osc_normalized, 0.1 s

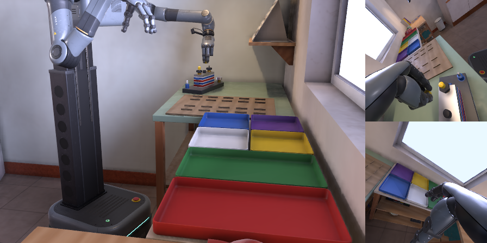R 453 -247 1161, 0 0 -100, 100 0 0, 96, tips 17 -13 122, 29 106 123, 6 107 125, -18 107 121. L 358 519 974, 1 -1 -100, -46 89 -1, 5, tips 16 -35 123, 24 -55 125, 6 -58 125, -14 -43 56. Base. Camera 1195 -1297 1198, -46 85 -28, 88 48 0

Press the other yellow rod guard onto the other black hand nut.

[0.000, 0.000, 0.000, 0.000, 0.000, 0.000, -1.00, 0.000, 0.000, 0.000, 0.000, 0.000, 0.000, 0.000, 0.000, 0.000, 0.000, 0.000, 0.000, -0.027, 0.131, -0.009, 0.000, 0.000, 0.000, 1.00, 0.000, 0.000, 0.000, 0.000, 0.000, 0.000, 0.000, 0.000, 0.000, 0.000, 0.000, 0.000, 0.000, 0.000, 0.000]
